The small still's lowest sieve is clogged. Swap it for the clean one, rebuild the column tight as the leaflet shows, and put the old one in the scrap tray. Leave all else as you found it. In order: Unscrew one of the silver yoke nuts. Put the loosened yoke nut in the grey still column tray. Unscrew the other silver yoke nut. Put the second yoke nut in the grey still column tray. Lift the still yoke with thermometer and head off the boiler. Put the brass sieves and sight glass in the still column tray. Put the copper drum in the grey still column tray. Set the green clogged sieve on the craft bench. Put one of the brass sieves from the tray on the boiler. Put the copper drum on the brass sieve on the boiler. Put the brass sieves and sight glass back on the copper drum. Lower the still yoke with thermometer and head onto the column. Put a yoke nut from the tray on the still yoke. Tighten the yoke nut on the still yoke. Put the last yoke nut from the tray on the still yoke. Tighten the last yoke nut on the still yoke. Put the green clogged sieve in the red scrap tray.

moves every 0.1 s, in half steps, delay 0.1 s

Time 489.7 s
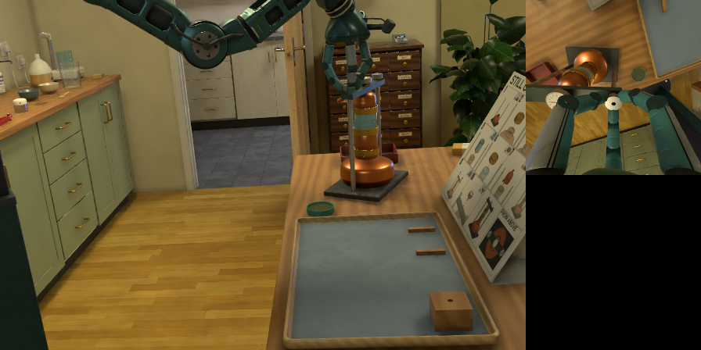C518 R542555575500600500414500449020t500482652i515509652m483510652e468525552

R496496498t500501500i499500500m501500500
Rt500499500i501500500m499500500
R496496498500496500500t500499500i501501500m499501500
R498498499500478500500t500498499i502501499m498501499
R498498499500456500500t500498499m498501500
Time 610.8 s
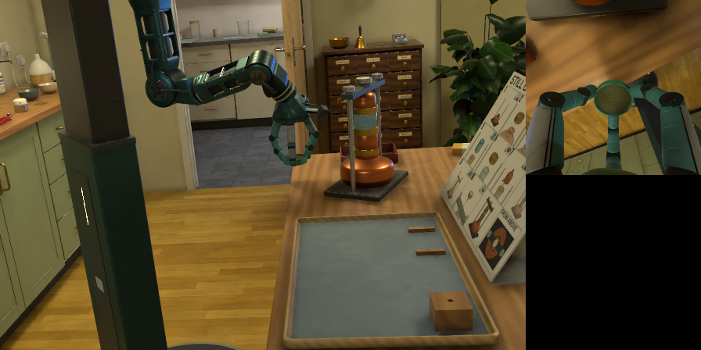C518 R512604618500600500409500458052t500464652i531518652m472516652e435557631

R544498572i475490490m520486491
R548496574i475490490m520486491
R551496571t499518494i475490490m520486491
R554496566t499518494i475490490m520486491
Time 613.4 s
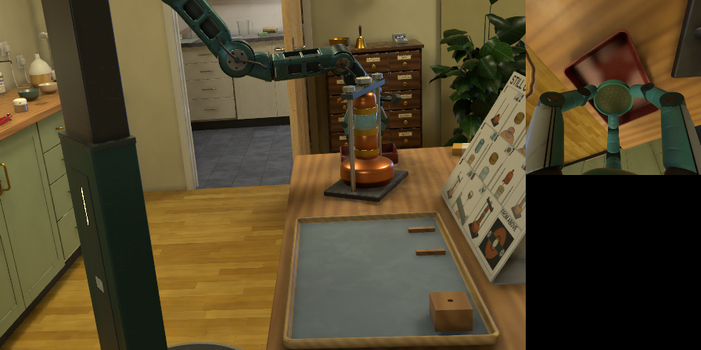C518 R561608648500600500409500458052t500464652i531518652m473516652e480543635

R500508504t499518494i476490491m519486491
R500512504t499518494i476490491m519486491
R501514503t499518494i476490491m520486491
R501516503t499518494i476490491m520486491
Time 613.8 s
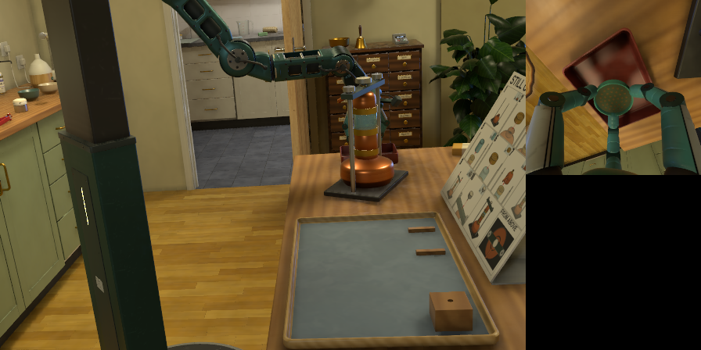C518 R562610648500600500409500458052t500464652i531518652m473516652e481542636

R499516502t499518494i476490491m519486491
R497516501t499518494i476490491m519486491
R498512499t499518494i476490491m519486491
R500510500t499518494i476490491m519486491
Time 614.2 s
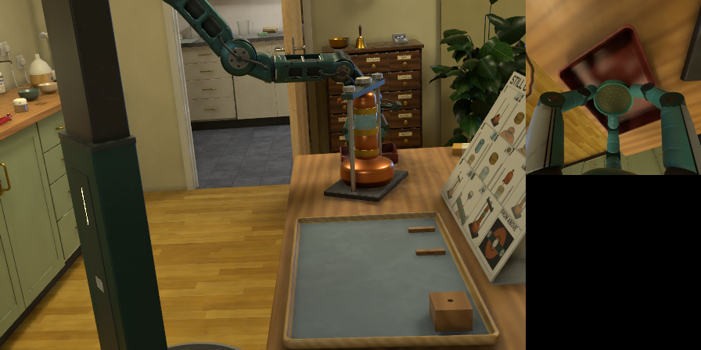C518 R561613649500600500409500458052t500464652i531518652m473516652e481542636

R501506498t499518494i476490491m519486491
R500506500t499518494i476490491m519486491
R500506500t499518494i476490491m519486491
R499506502t499518494i476490491m519486491
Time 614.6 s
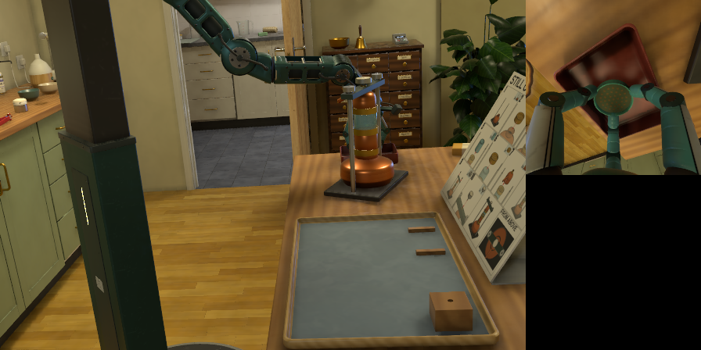C518 R562615648500600500409500458052t500464652i531518652m473516652e482541636

Rt499518494i476490491m519486491
Rt499518494i476490491m519486491
R500500500t499518494i476490491m519486491
Rt499518494i476490491m519486491
Rt499518494i476490491m519486491
Rt499518494i476490491m519486491
Rt499515495i480492493m516488493
Rt500506498i492497498m506495498
R500502500t500499500i501500500m499500500
Rt500499500
Rt500498500i501501500m499501500
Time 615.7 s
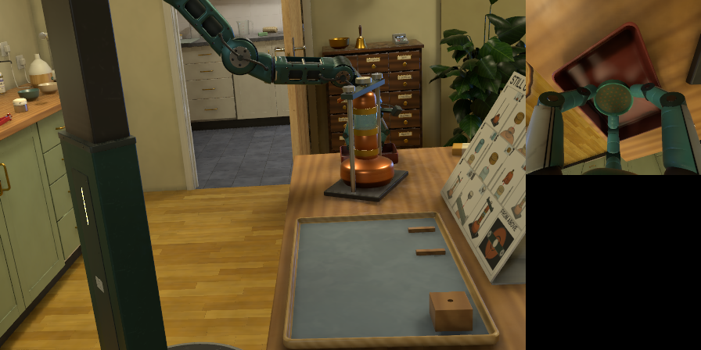C518 R562616648500600500409500458058t500461652i534519652m470517652e482541636

Rt500498500i501501500m498501500
Rt500498500i502501500m498501500
Rm498501500
Rt500501500i502501500m498501500
Rt500501500m498501500
Rm498501500
hold
Rm498501501
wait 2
R500498500
R500494500
R500488500
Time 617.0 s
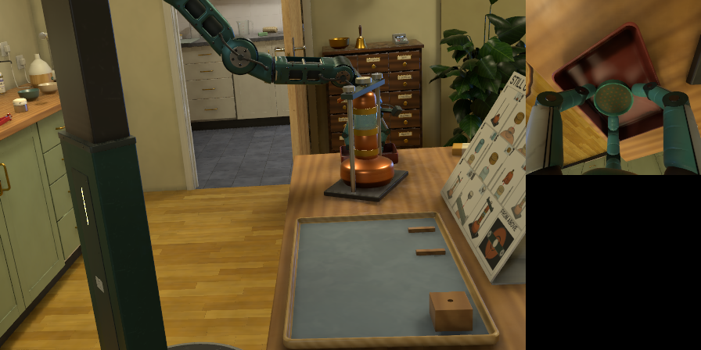C518 R562615649500600500409500458061t500461652i535520652m468519653e482541636

R500482500m501499500
R500478500i499499500m499500499
R500474500m498501499
R500468500t500499500
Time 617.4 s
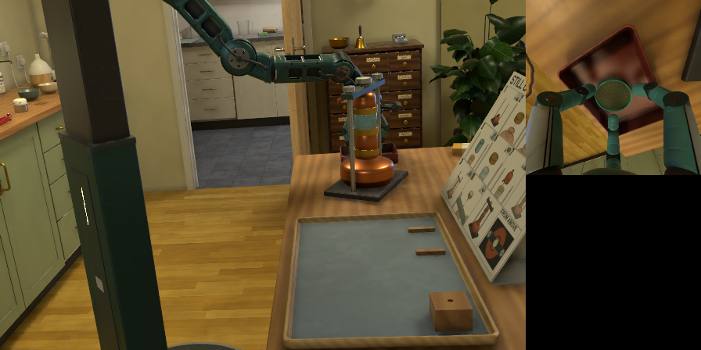C518 R562612649500600500409501458061t500461652i535520652m468519652e481542636

R502466501m498501500
R502476501
hold
hold
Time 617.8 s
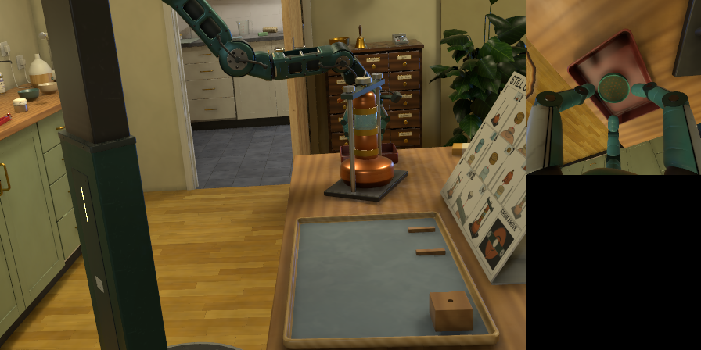C518 R562606649500600500409501458063t500460652i534520652m466520652e480543636

hold
R498490499t500494500i506503500m494503500
R496476500t500488500i510506500m490506500
R493462501t500484500i515508500m486508500
R488454503t500482500i516509500m484509500
